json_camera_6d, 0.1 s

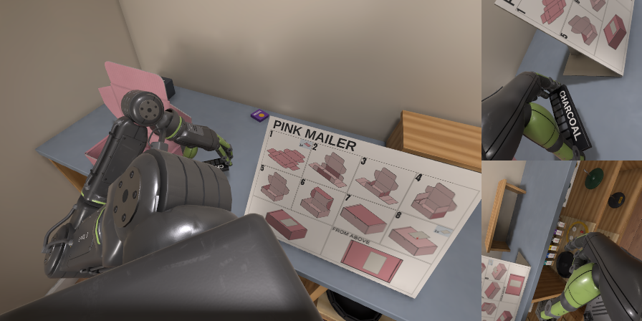R 399 483 169, -30 -62 73, 82 22 52, 72, tips 15 -12 123, 15 106 123, 6 44 75, -10 41 66, -21 39 59. L -88 15 601, 0 67 74, -96 22 -19, 96, tips 15 17 120, 21 -107 124, 4 -106 125, -12 -102 122, -28 -101 104. Base. Head 66 48. Camera 579, 0 -67 -74
{"right": {"position": [0.399, 0.483, 0.169], "rotation": [0.481, -0.755, -0.446, 0.825, 0.217, 0.522], "gripper": 0.072, "thumb": [0.015, -0.012, 0.123], "index": [0.015, 0.106, 0.123], "middle": [0.006, 0.044, 0.075], "ring": [-0.010, 0.041, 0.066], "little": [-0.021, 0.039, 0.059]}, "left": {"position": [-0.088, 0.015, 0.601], "rotation": [0.289, 0.711, -0.640, -0.957, 0.217, -0.192], "gripper": 0.096, "thumb": [0.015, 0.017, 0.120], "index": [0.021, -0.107, 0.124], "middle": [0.004, -0.106, 0.125], "ring": [-0.012, -0.102, 0.122], "little": [-0.028, -0.101, 0.104]}, "base": [0.000, 0.000, 0.000], "head": [1.152, 0.837]}

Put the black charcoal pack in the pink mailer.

{"right": {"position": [0.399, 0.483, 0.169], "rotation": [0.482, -0.755, -0.445, 0.824, 0.218, 0.523], "gripper": 0.072, "thumb": [0.015, -0.012, 0.123], "index": [0.016, 0.105, 0.124], "middle": [0.006, 0.044, 0.075], "ring": [-0.010, 0.041, 0.065], "little": [-0.021, 0.039, 0.059]}, "left": {"position": [-0.120, 0.017, 0.592], "rotation": [0.436, 0.669, -0.602, -0.900, 0.326, -0.289], "gripper": 0.094, "thumb": [0.014, 0.003, 0.123], "index": [0.021, -0.090, 0.128], "middle": [0.004, -0.098, 0.125], "ring": [-0.012, -0.102, 0.122], "little": [-0.028, -0.101, 0.104]}, "base": [0.000, 0.000, 0.000], "head": [1.152, 0.837]}
